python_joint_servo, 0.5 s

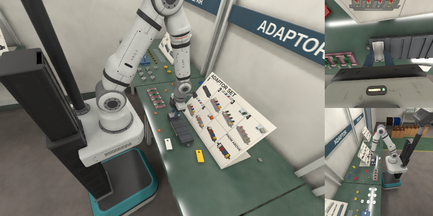R joints 10 26 139 14 17 -12, 391 -44 846, -2 7 -100, -19 -98 -7, 29. Torso joints 505. Base. Camera -18 -500 1480, 40 59 -70, 86 -51 7
arm.servo_j([0.177, 0.458, 2.427, 0.238, 0.299, -0.215])
arm.gripper.move(0.029)
torso.move(0.505)
base.move(0.000, 0.000, 0.000)

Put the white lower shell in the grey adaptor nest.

arm.servo_j([0.148, 0.460, 2.440, 0.070, 0.246, -0.022])
arm.gripper.move(0.000)
